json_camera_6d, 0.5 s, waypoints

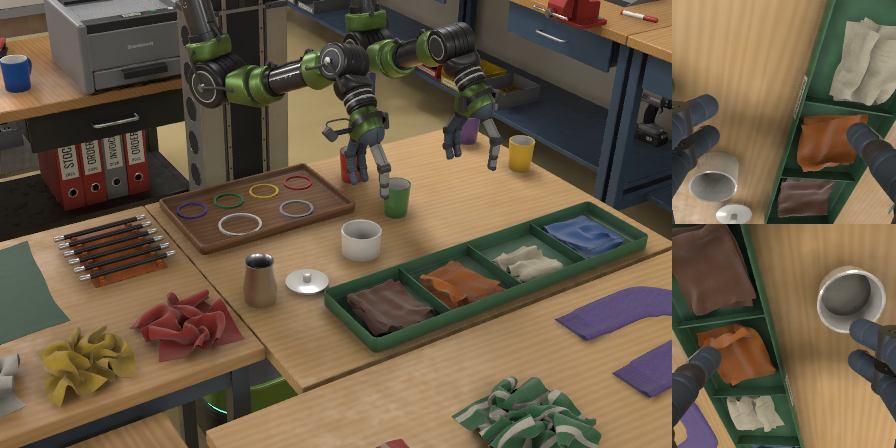R 68 -79 1738, 10 92 39, -42 -31 85, 87, tips 0 -53 146, 12 52 147, -12 52 147. L 281 -138 1856, 2 93 38, 63 28 -72, 87, tips 0 52 146, 12 -52 147, -12 -52 147. Base. Camera 1003, 1 -86 -50
{"right": {"position": [0.068, -0.079, 1.738], "rotation": [-0.900, 0.251, -0.356, -0.423, -0.313, 0.850], "gripper": 0.087, "thumb": [0.000, -0.053, 0.146], "index": [0.012, 0.052, 0.147], "middle": [-0.012, 0.052, 0.147]}, "left": {"position": [0.281, -0.138, 1.856], "rotation": [0.774, -0.249, 0.583, 0.634, 0.282, -0.720], "gripper": 0.087, "thumb": [0.000, 0.052, 0.146], "index": [0.012, -0.052, 0.147], "middle": [-0.012, -0.052, 0.147]}, "base": [0.000, 0.000, 0.000]}

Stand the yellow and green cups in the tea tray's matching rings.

{"right": {"position": [0.065, -0.084, 1.741], "rotation": [-0.900, 0.252, -0.356, -0.423, -0.310, 0.851], "gripper": 0.088, "thumb": [0.000, -0.054, 0.146], "index": [0.012, 0.052, 0.147], "middle": [-0.012, 0.052, 0.147]}, "left": {"position": [0.278, -0.144, 1.859], "rotation": [0.773, -0.244, 0.585, 0.634, 0.276, -0.723], "gripper": 0.088, "thumb": [0.000, 0.053, 0.146], "index": [0.012, -0.052, 0.147], "middle": [-0.012, -0.052, 0.147]}, "base": [-0.101, 0.006, 0.000]}
